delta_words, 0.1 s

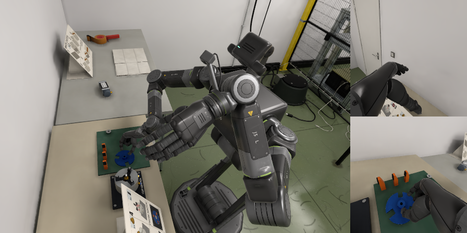R -185 962 773, -25 88 -40, -86 -1 52, 23, tips 15 21 124, 15 74 125, 6 44 74, -10 41 65, -21 39 59. L -20 399 378, -75 64 15, 35 20 92, 96, tips 15 12 123, 21 -106 124, 4 -106 125, -13 -107 122, -28 -104 102. Base. Camera 1818, 5 67 74, 100 -7 0

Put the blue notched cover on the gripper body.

R left 1 down 8 near 4 tipaway 0 close 1t500500500i500500500m500500500r500500500l500500500 L right 0 tipaway 0 B500500500
